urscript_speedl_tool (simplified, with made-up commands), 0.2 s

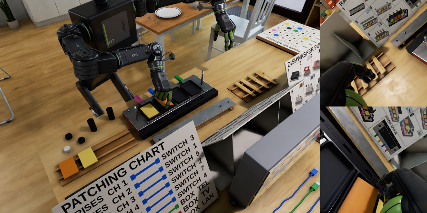R -31 699 726, -25 95 -17, 58 1 -81, 49, tips 16 3 125, 15 91 126, 6 44 63, -10 43 56, -22 42 51. L 282 593 1022, 0 100 0, -44 0 90, 88, tips 15 5 124, 24 -98 125, 6 -99 125, -10 -40 66, -21 -39 59. Base. Camera 767, -3 71 70, 100 5 0

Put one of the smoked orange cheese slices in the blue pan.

right: speedl(in_tool([0.000, 0.000, 0.000, 0.00, 0.00, 0.00]), a=5)
right: rq_move(162)
right: set_thumb([0.001, -0.063, 0.000])
right: set_index([-0.003, 0.057, 0.000])
right: set_middle([0.000, 0.000, 0.000])
right: set_ring([0.000, 0.000, 0.000])
right: set_little([0.000, 0.000, 0.000])
left: speedl(in_tool([0.000, 0.000, 0.000, 0.00, 0.00, 0.00]), a=5)
left: rq_move(21)
left: set_thumb([0.000, 0.000, 0.000])
left: set_index([0.000, 0.000, 0.000])
left: set_middle([0.000, 0.000, 0.000])
left: set_ring([0.000, 0.000, 0.000])
left: set_little([0.000, 0.000, 0.000])
set_base([0.000, 0.000, 0.00])
